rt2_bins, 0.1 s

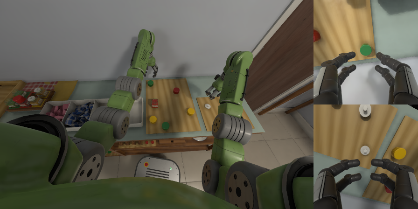R 565 -288 131, 1 0 -100, -56 83 0, 22, tips 18 -19 130, 18 19 131, -18 18 130, -18 -18 130. L 706 155 131, 5 -1 -100, -2 100 -1, 48, tips 18 32 146, 18 -32 146, -18 -32 147, -18 32 147. Base. Head 9 57. Camera 104 9 671, 53 8 -84, 15 -99 0

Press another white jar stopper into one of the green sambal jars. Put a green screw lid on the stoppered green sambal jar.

0 129 128 116 128 128 128 211 128 128 128 128 128 128 128 128 128 128 128 128 129 127 119 128 128 128 157 128 128 128 128 128 128 128 128 128 128 128 128 128 128 128 128 128
